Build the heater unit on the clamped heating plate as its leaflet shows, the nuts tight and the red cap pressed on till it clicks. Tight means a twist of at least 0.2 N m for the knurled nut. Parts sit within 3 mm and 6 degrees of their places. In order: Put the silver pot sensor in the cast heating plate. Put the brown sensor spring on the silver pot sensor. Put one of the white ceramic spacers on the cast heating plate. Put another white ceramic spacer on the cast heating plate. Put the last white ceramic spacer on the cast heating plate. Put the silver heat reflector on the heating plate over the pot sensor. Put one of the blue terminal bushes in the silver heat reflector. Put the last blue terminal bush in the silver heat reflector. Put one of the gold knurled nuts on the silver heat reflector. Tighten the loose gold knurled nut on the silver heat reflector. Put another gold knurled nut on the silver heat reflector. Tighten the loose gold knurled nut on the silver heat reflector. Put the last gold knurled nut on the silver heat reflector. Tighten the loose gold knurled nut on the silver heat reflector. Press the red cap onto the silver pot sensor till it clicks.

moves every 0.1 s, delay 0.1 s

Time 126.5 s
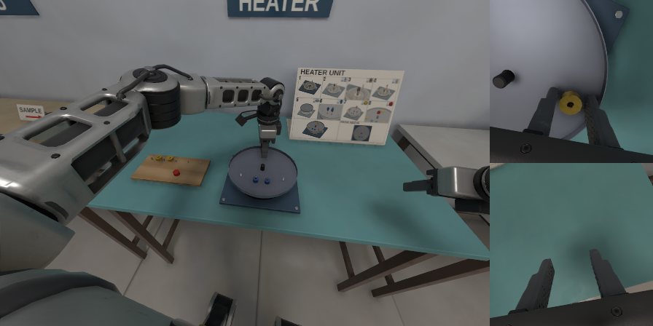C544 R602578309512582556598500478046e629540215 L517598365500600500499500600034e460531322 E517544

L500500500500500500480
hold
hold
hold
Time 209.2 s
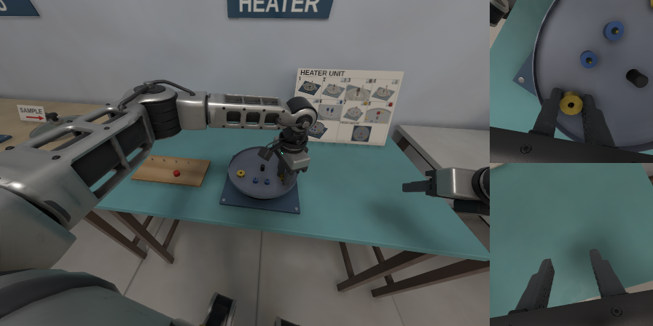C544 R602579309512582556598500478046e629541215 L530599333500600500469500595038e459537322 E517544

hold
L500501500500488500500
L500501500500467500500
L500500500500453500500
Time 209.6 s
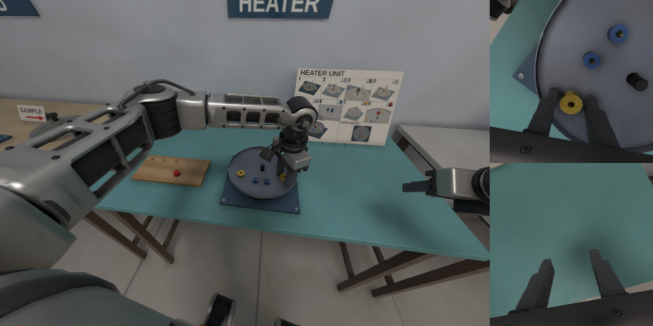C544 R602579309512582556598500478046e629541215 L530599334500600500456500590034e459537322 E517544

L500500500500448500500
L500500500500447500500
L500500500500448500500
L500500500500448500500
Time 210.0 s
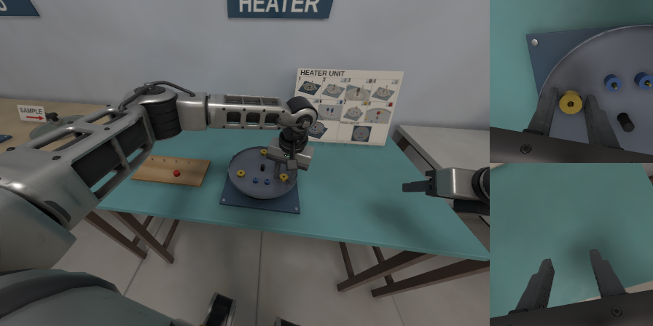C544 R602579309512582556598500478046e629541215 L530599334500600500406500534034e459537322 E517544

L500500500500447500500
L501500500500447500500
L501500500500448500500
L500500500500448500500
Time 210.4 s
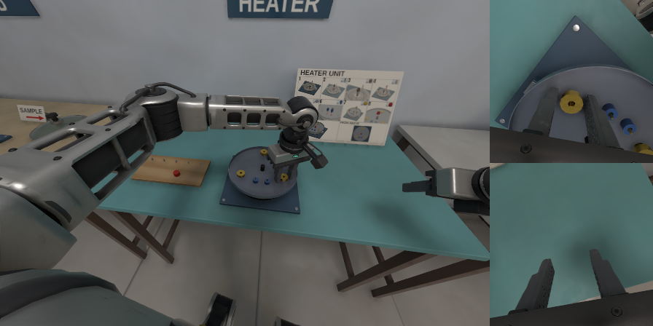C544 R602579309512582556598500478046e629541215 L530599334500600500406500467034e459538322 E517544

L499500500500448500500
L499500500500448500500
L500500500500447500500e498498500
L500500500500447500500
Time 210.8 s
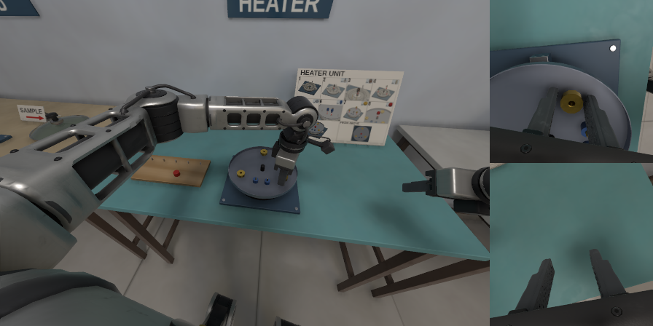C544 R602579309512582556598500478046e629541215 L530599334500600500466500406034e459539322 E517544

L500500500501448500500
L500500500501448500500
L500500500500447500500
L500500500500447499500
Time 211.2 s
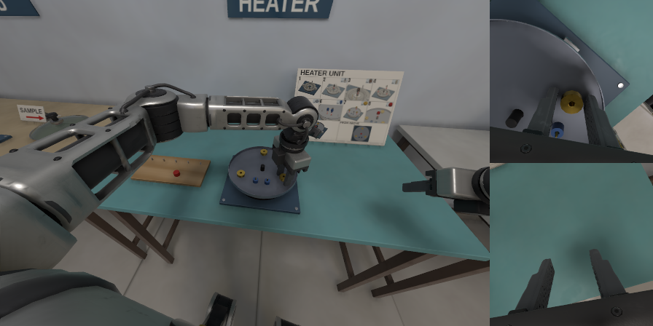C544 R602579309512582556598500478046e629541215 L530599334500600501533501406034e459538322 E517544

L500500500500448500500
L500500500500448500500
L501500500500448500500
L500500500500448500500
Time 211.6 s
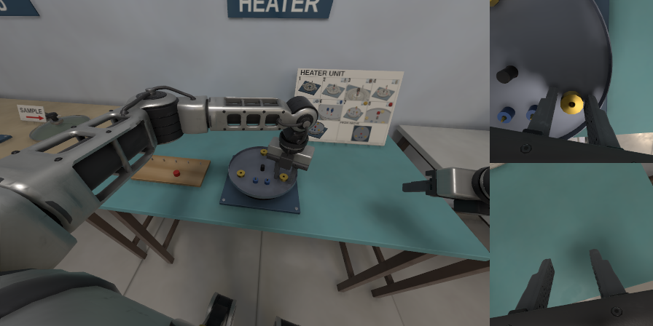C544 R602579309512582556598500478046e629541215 L530599334500600500590500457034e459540322 E517544

L500500500500447500500
L500500500500447500500
L500500500500448500500
L500500500500448500500
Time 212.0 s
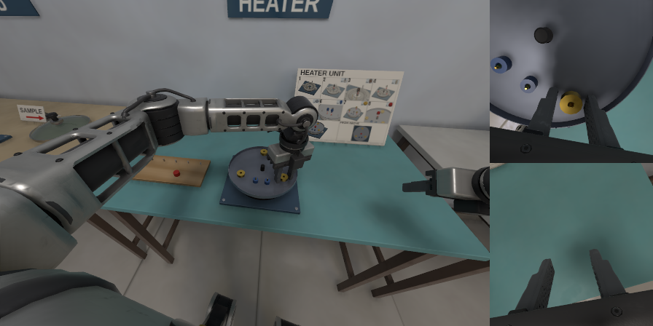C544 R602579309512582556598500478046e629541215 L530599334500600500591500542034e459541322 E517544

L500500499500447500500
L500500500500459500500
L500500500500480500500
hold
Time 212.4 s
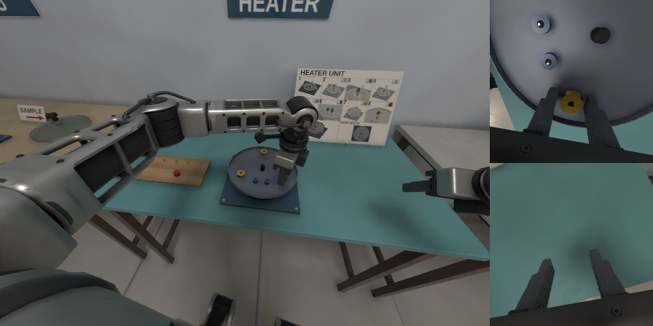C544 R602579309512582556598500478046e629541215 L530599334500600500549500587034e459542322 E517544

hold
L500500500500501500480
hold
hold
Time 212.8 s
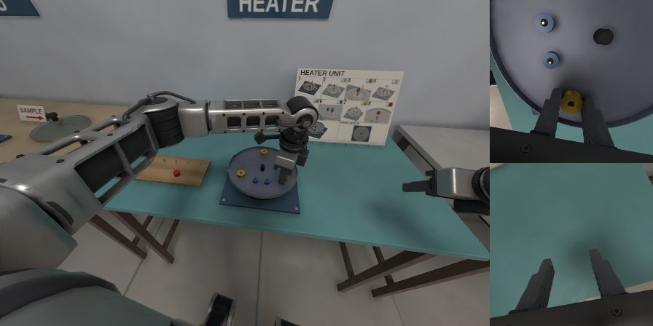C544 R602579309512582556598500478046e629541215 L530599334500600500545500589025e459542322 E517544

hold
L500500500500512500500
L500500500500532500500
L500500500500547500500
L500500500500552500500
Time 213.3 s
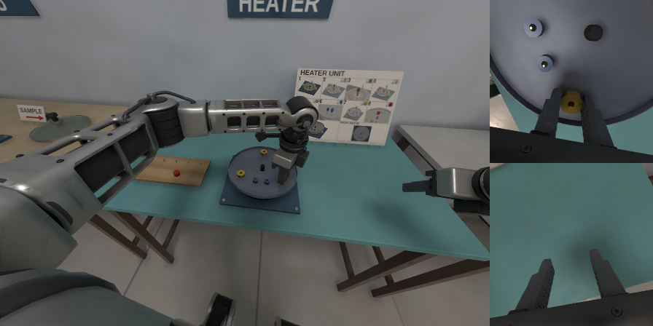C544 R602579309512582556598500478046e629541215 L530599334500600500564500577025e459542322 E517544

L500500500500552500500
L500500500500552500500
L500500500500553500500
L500500500500553500500
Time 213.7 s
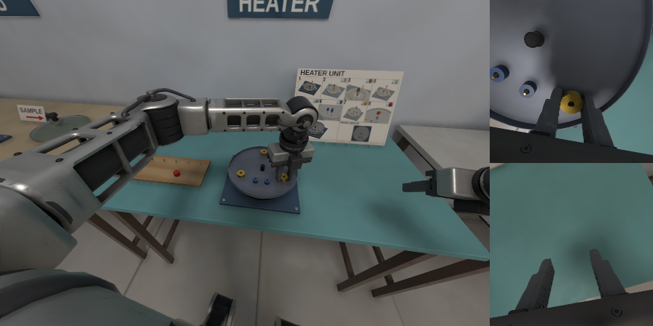C544 R602579309513582556598500478046e629541215 L530599334500600500599500510025e459540322 E517544

L500500500500553500500
L500500500500552500500
L500500500500552500500
L500500500500553500500
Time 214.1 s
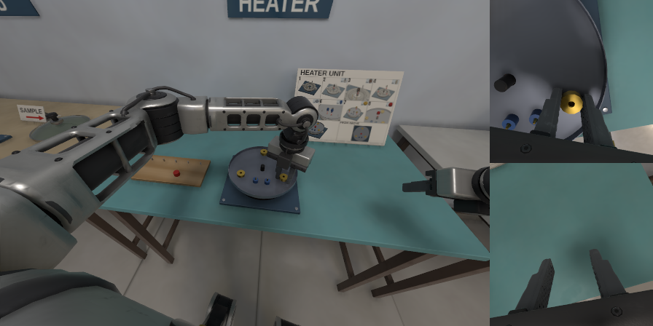C544 R602579309512582556598500478046e629541215 L530599334500600500578500437025e459540322 E517544

L500500500500553500500
L500500500500552500500
L500500500500552500500
L500500500500553500500
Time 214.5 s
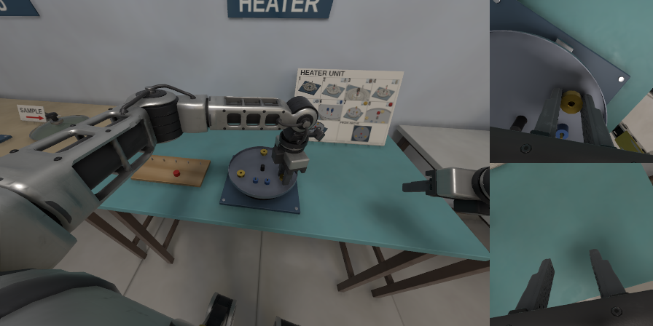C544 R602579309512582556598500478046e629541215 L530599334500600500520500402025e459539322 E517544

L500500500500553500500
L500500500500552500500
L500500500500552500500
L500500500500553500500
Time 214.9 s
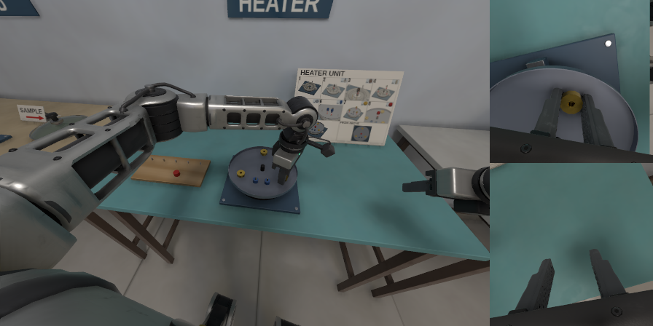C544 R602579309512582556598500478046e629541215 L530599333500600500445500417025e459538322 E517544

L500500500500553500500
L500500500500552500500
L500500500500552500500
L500500500500553500500
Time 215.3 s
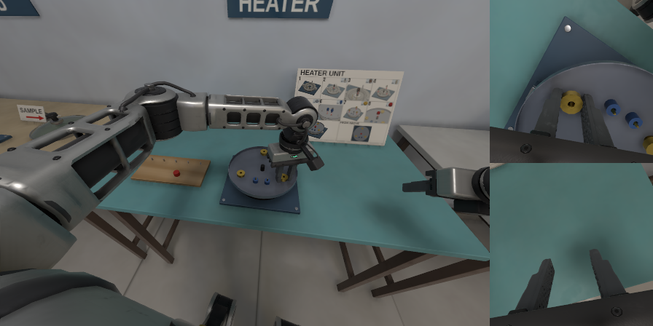C544 R602579309512582556598500478046e629541215 L530599333500600500401500490025e459537322 E517544

L500500500500553500500
L500500500500552500500
L500500500500552500500
L500500500500553500500
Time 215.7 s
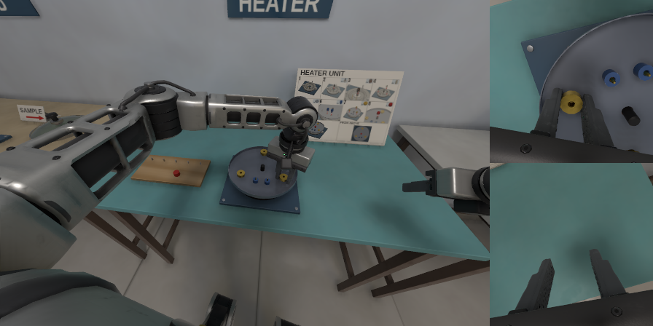C544 R602579309512582556598500478046e629541215 L530599333500600500422500563025e459537322 E517544

L500500500500541500500
L500499500500520500500
hold
hold
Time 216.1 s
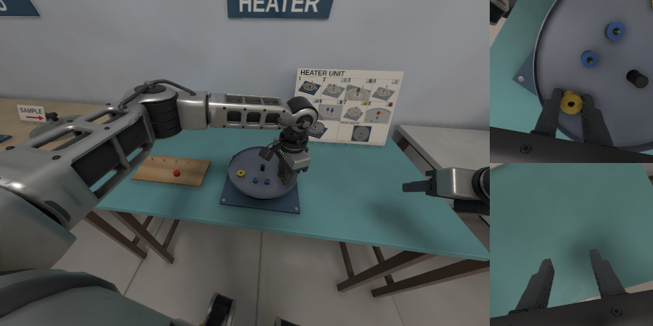C544 R602579309512582556598500478046e629541215 L530599333500600500467500595025e459537322 E517544

hold
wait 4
L500498499500500500515
L500498499500500500509
L500499500
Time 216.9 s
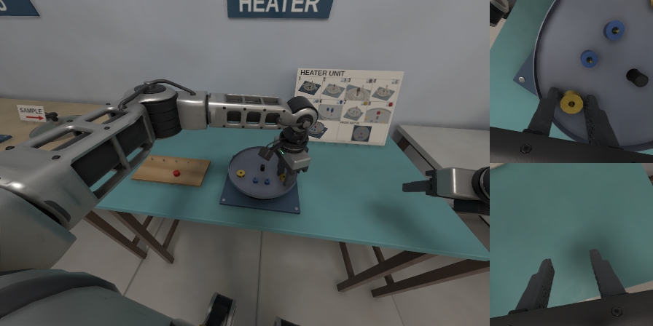C544 R602579309512582556598500478046e629541215 L530598333500600500469500595036e459537322 E517544

hold
L499501500500488500500
L500500500500468500500
L500500500500453500500
